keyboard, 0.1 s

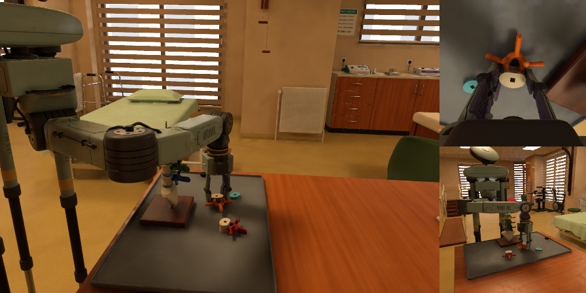R 1 467 884, 0 100 0, -92 0 -40, 42. Base. Camera 501, 1 32 95, 100 -2 0

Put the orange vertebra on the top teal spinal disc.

> x10
